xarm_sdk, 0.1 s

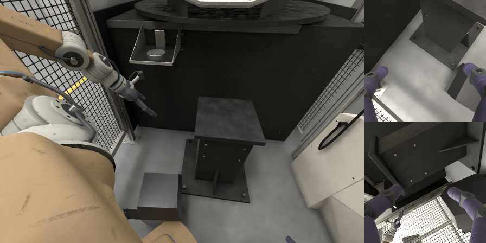R 435 -80 369, 36 90 -23, -50 -2 -87, 66, tips 0 -42 146, 0 41 146. L 331 554 603, 55 -3 -83, -11 -99 -4, 108, tips 0 63 146, 0 -62 147. Head 53 44. Camera 148 66 992, 43 57 -70, 80 -60 0
right.set_servo_cartesian([435.2, -80.1, 368.7, -104.9, 26.4, -28.7])
right.set_gripper_position(443)
right.move_thumb(0.0, -41.6, 145.9)
right.move_index(0.0, 40.8, 146.5)
left.set_servo_cartesian([330.6, 553.7, 602.6, -177.3, -33.3, -7.6])
left.set_gripper_position(729)
left.move_thumb(0.0, 62.6, 146.0)
left.move_index(0.0, -62.2, 146.8)
head.move(53.0, 44.0)

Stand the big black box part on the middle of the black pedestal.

right.set_servo_cartesian([435.1, -79.8, 368.8, -104.9, 26.4, -28.6])
right.set_gripper_position(446)
right.move_thumb(0.0, -41.8, 145.9)
right.move_index(0.0, 41.1, 146.5)
left.set_servo_cartesian([315.2, 527.2, 560.4, -191.4, -32.3, 0.9])
left.set_gripper_position(731)
left.move_thumb(0.0, 62.5, 146.0)
left.move_index(0.0, -62.3, 146.8)
head.move(53.1, 44.1)
